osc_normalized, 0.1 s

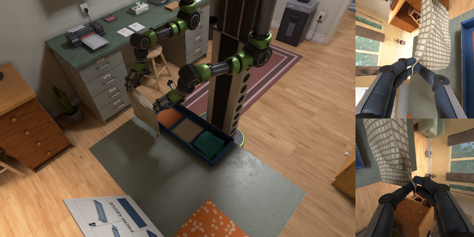R 511 -132 227, 79 18 -59, 60 3 80, 0, tips 0 -5 146, 12 5 147, -12 6 148. L 499 82 227, 74 -41 -53, -60 -3 -80, 0, tips 0 5 147, 12 -6 147, -12 -5 148. Base. Camera 828 678 950, -38 -52 -77, -75 65 -7

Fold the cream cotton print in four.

[0.022, -0.013, -0.039, 0.000, 0.000, 0.000, 1.00, 0.000, 0.000, 0.000, 0.000, 0.000, 0.000, 0.000, 0.000, 0.000, 0.016, -0.012, -0.035, 0.000, 0.000, 0.000, 0.99, 0.000, 0.000, 0.000, 0.000, 0.000, 0.000, 0.000, 0.000, 0.000, 0.000, 0.000, 0.000]
